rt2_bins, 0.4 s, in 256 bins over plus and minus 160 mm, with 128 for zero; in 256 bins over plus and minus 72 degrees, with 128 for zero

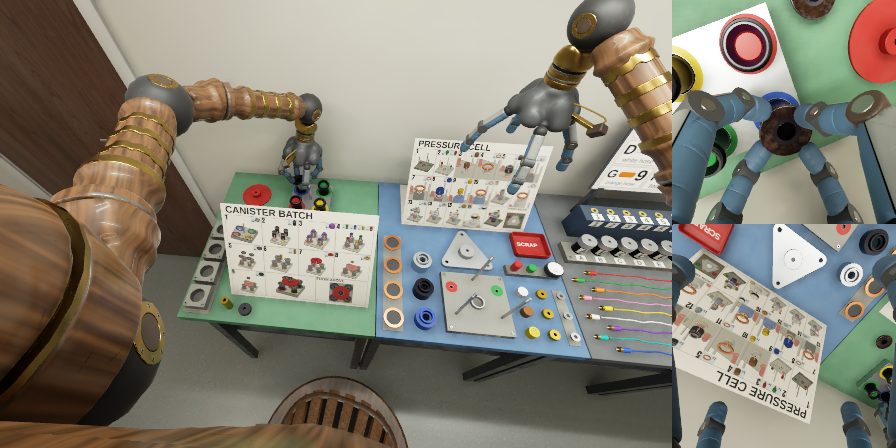R 750 -216 1236, 0 0 -100, 0 100 0, 195, tips 0 -110 179, 109 0 179, 0 109 179, -109 0 179. L 775 379 936, -11 16 -98, -58 79 19, 37, tips 0 27 176, 31 2 178, 1 -30 177, -35 0 178. Base. Camera 107 21 1721, 54 18 -82, 31 -95 0

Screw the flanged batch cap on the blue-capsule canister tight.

0 128 127 128 128 128 128 0 128 128 128 128 128 128 128 128 128 128 128 128 123 132 114 128 128 128 228 128 128 128 128 128 128 128 128 128 128 128 128 128 128 128
